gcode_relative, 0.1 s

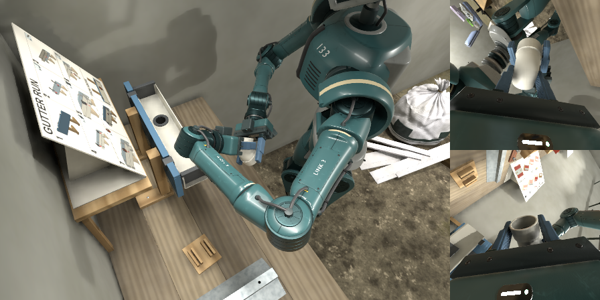R 273 237 278, 2 99 -16, -84 11 53, 53. L 290 216 320, -60 -53 -60, 80 -39 -45, 44. Base. Camera 261 772 1043, 9 -59 -80, -99 -16 0

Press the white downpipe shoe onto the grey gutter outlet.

T1 G91 G1 X0.0 Y0.0 Z0.0 A0.0 B0.0 C0.0 S38.7
T2 G91 G1 X0.0 Y0.0 Z0.0 A0.0 B0.0 C0.0 S34.2
